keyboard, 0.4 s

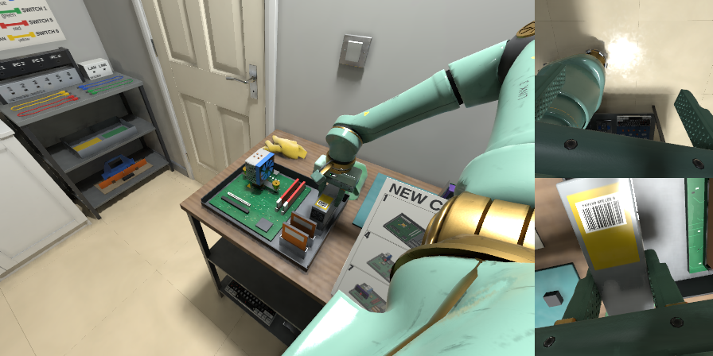R 178 484 436, 0 100 0, -82 0 58, 40. L -495 348 -307, -1 100 0, -66 -1 75, 110. Base. Head -41 43. Camera 567, 0 68 73, 100 0 0

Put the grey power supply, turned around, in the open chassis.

R> a1 f6 x10
